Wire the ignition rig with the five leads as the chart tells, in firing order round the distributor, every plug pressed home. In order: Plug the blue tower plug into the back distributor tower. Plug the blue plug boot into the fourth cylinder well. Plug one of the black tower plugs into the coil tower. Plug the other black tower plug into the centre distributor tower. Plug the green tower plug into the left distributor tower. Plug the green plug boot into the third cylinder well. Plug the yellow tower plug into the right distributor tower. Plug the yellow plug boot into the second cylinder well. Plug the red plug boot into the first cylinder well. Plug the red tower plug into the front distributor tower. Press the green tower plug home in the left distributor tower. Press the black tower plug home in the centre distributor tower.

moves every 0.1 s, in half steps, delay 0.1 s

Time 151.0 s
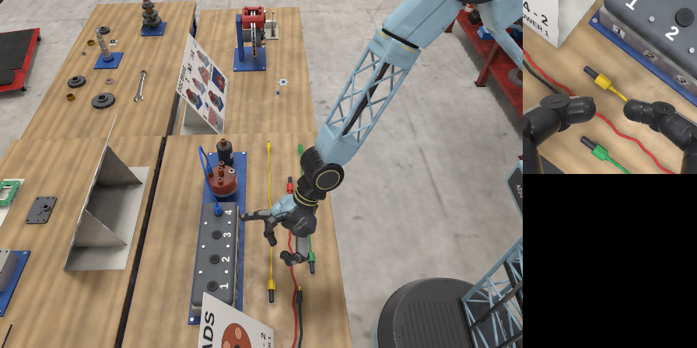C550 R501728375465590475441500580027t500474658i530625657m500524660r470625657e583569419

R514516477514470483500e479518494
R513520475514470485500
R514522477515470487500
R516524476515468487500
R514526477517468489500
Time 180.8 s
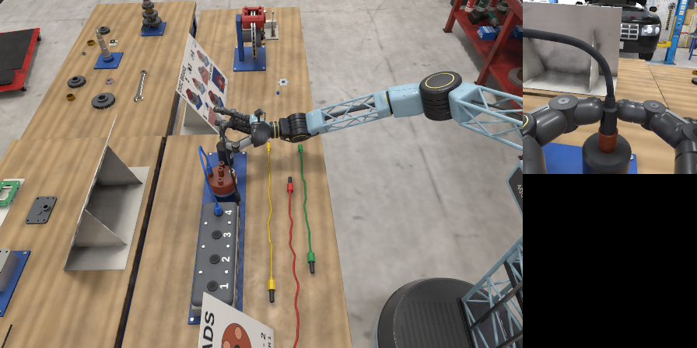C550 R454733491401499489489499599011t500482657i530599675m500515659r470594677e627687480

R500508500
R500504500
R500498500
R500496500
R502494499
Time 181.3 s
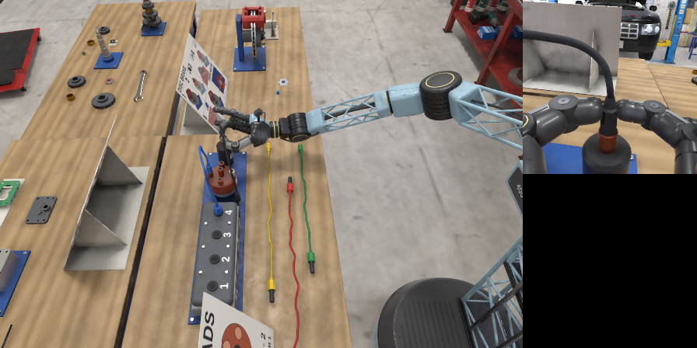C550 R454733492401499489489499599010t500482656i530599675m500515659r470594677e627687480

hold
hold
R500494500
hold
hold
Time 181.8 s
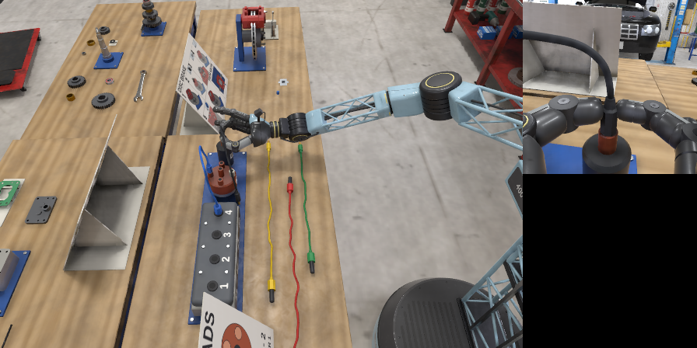C550 R454733491401499489489499599010t500482656i530599675m500515659r470594677e627687480

R502494499
Rt500511494i500499500m500480488
R502498499t500504499m500492497
R502500499t500499500i500501500m500499500
R500502500i500501500m500500499
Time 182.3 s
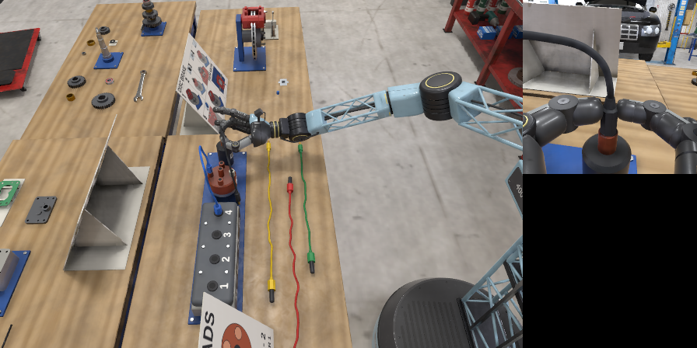C550 R454733491401498489489499599012t500481656i530598675m500516660r470594677e627688480

R502502501t500499499m500500499
R511500501m500500499
R524496503t500498499m500502499
R537492506500500494500t500493501i500508495m500508499r500510495
R544490508500498485500t500490502i500514491m500511500r500517491
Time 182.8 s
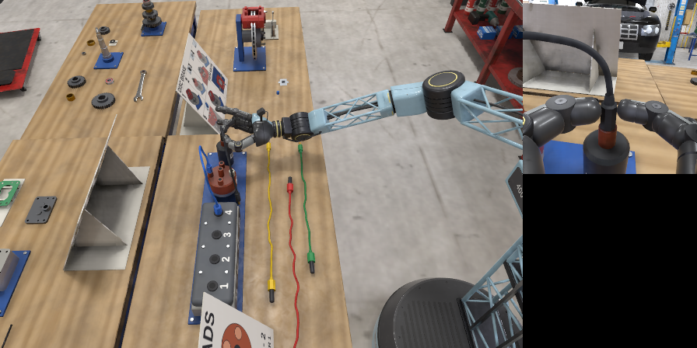C550 R457732492401499489489499599016t500479656i530599675m500518659r470595677e630687481

R543486504501498475500t500492502i500519487m500509501r500523486
R538488503502498466500i500516489r500519487
R534488500503500462500i500512491r500512491
R529488500503500462500i500507494r500507494
R531488491504500463500r500504496
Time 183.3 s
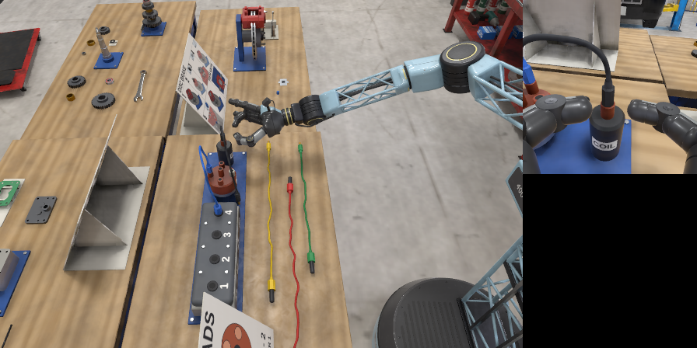C550 R468730493404527489489500599035t500470658i530622659m500528660r470622659e639663490

R531486485504500463500i500503497
R531484472504502463500i500505496r500504496
R529482462504504465500r500503497
R523486445503506468500i500503497r500503497
R517486430502510472500r500503497e489444491
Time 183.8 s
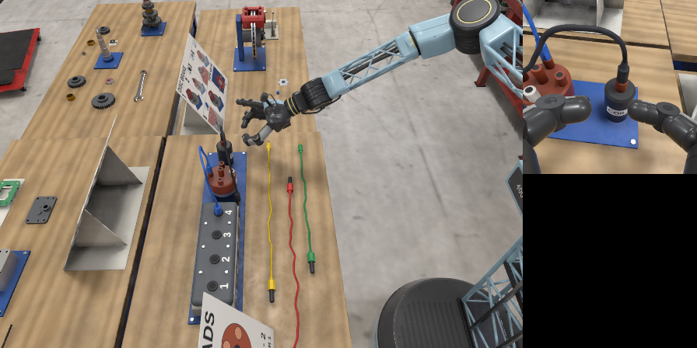C550 R475727487414551493492500600035t500470658i530625657m500528660r470620661e636637490

R510490420501514481500r500503497e509508503
R503492426502518491500r500506494e517556509
R498492438501522498500e511566507
R494496439500528500500e494570502
R492492438501532502500
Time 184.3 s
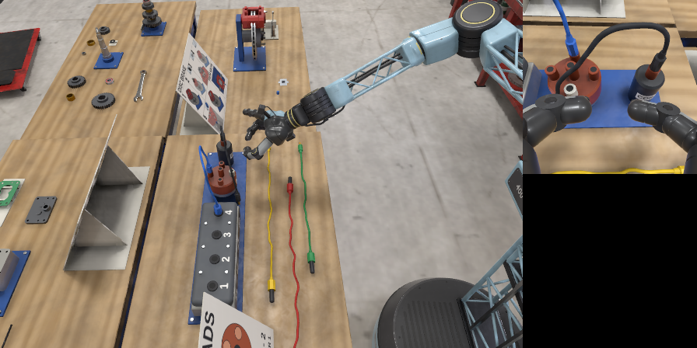C550 R477725469421560509511500599035t500470658i530625657m500528660r470619662e637643491

R493496435501536504500r500506495
R494498439502538506500r500503497
R495498447502536506500r500503497
R493498456502530506500r500503497
R494500466503524503500
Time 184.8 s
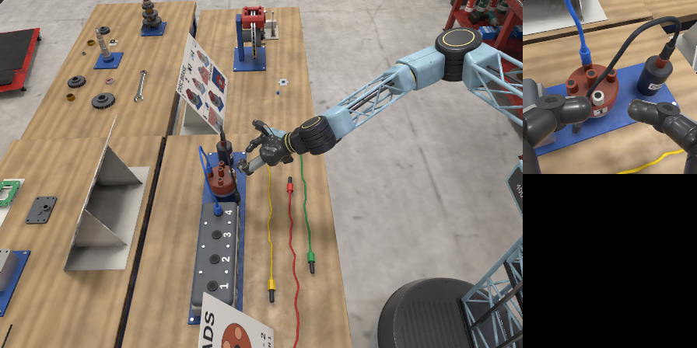C550 R477723456424558531538500593035t500470658i530625657m500528660r470622659e630658488

R495502475503518503500e466530483
R495500485
R498502492500504500500
R500500500500502500500
hold
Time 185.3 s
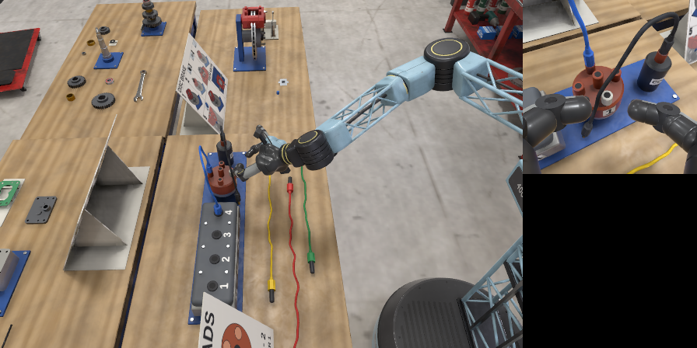C550 R476724452427556539548500588035t500470658i530625657m500528660r470624657e623663484

hold
R497500503
R491500511
R483500520
R478502525
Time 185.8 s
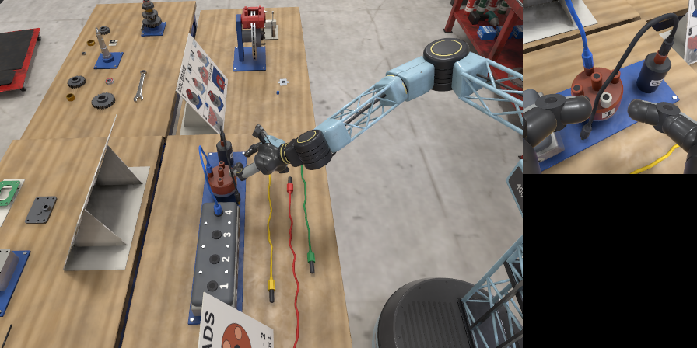C550 R475724453427556539548500588035t500470658i530625657m500528660r470624657e622663484

R471502529
R465504531e486502494
R461510530
R460518528
R461520524
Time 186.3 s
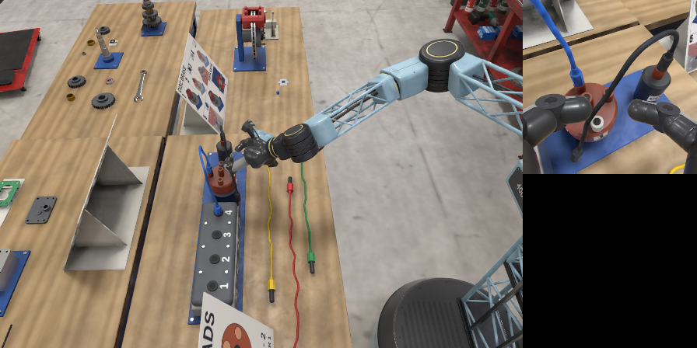C550 R466726461427556539548500588035t500470658i530625657m500528660r470625657e619663483

R468522518
R478520511
R485516506e491518492
R492510500
hold
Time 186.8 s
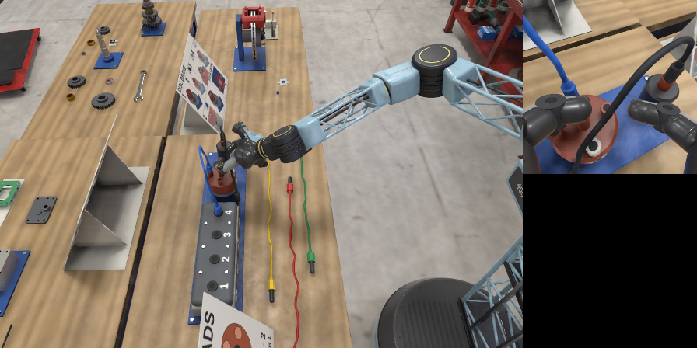C550 R459730465427556539548500588035t500470658i530625657m500528660r470625657e614665480

R500500500
hold
Rt500501500m500499500
Rt500504500m500496500
Rt500505500m500495500
Rm500495500
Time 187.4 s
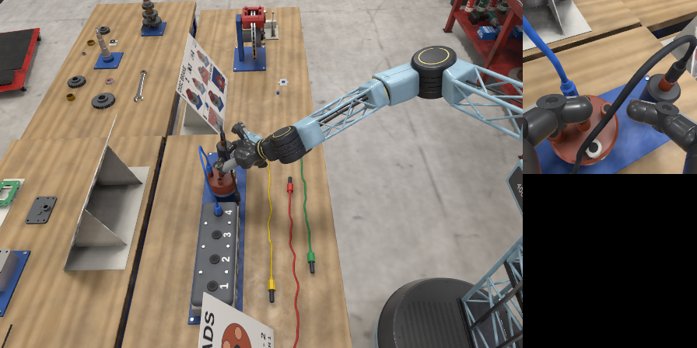C550 R459731465427556539548500588030t500473658i530625657m500525660r470625657e614666480

Rt500503500m500495500
Rt500503500m500495500
Rt500503500m500495500
Rt500503500m500495500
Rt500504500m500495500
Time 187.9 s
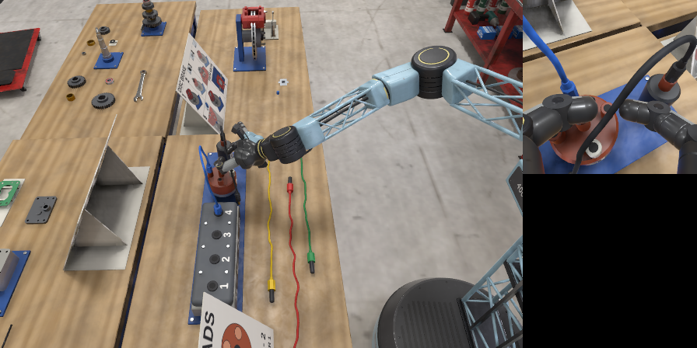C550 R459731465427556539548500588018t500477658i530625657m500518660r470625657e614666480

Rt500504500m500495500
Rt500504500m500495500
Rt500504499m500495500
Rt500505499m500495500
Rt500505499m500495500
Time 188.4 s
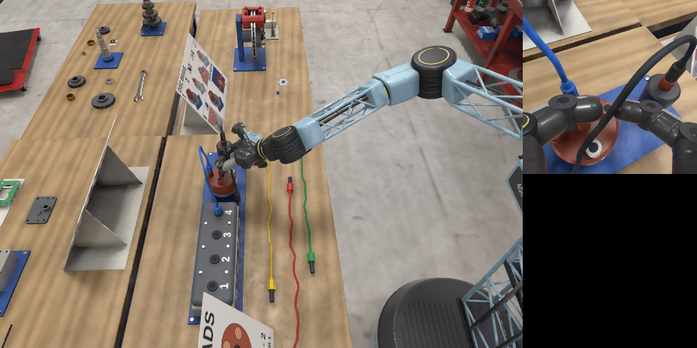C550 R459731465427556539548500588007t500481658i530625657m500511660r470625657e614666480

Rt500504500m500496500
Rt500504500
Rt500504500m500496500
Rt500505500m500495500
Rt500505500
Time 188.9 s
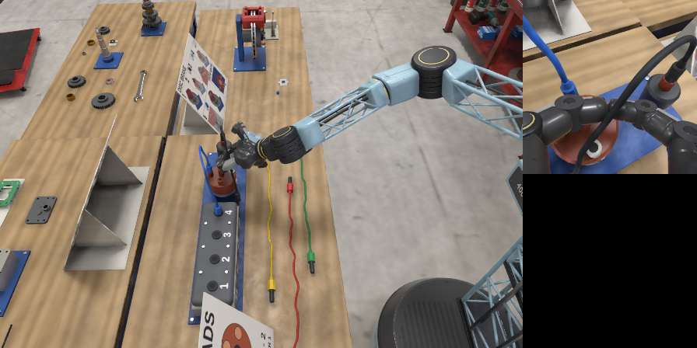C550 R459731465427556539548500588000t500487659i530625657m500507661r470625657e614666480

R502496499t500505499
R504492501t500506499
R508486500t500506499
R510482499t500506499
R516480497t500503497m500495496
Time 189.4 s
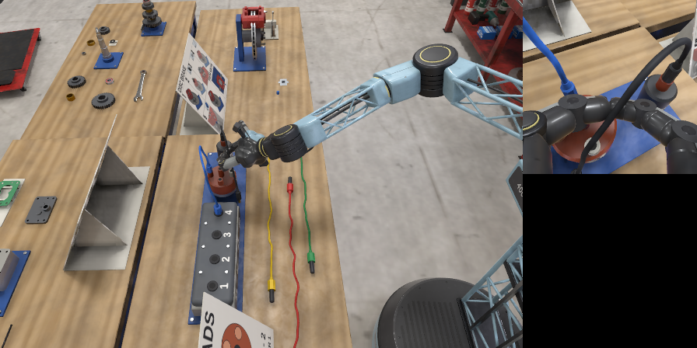C550 R460729464427556539548500588000t500489660i530625657m500508663r470625657e615665480

R525480499t500504496i500496503m500491495r500497503
R531482499500504500500t500506495i500493506m500488493r500493506
R533488505501506502500i500493506m500488493
R533494505502508501500i500492506r500492506e521510508
R534496509502510501500i500492506r500492506
